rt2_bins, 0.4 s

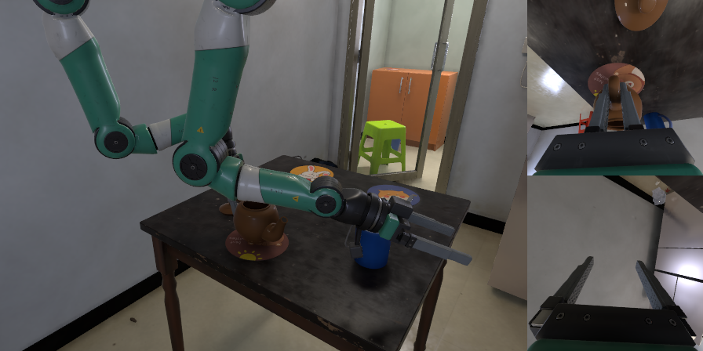R 97 -557 887, 25 -92 -31, 97 26 0, 80. L 174 -79 814, -16 -36 -92, 91 -42 0, 17. Base. Camera -527 -472 1245, 84 39 -39, 42 -91 0

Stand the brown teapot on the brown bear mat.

0 128 128 128 128 128 128 1 128 128 126 128 128 128 255 128 128 128
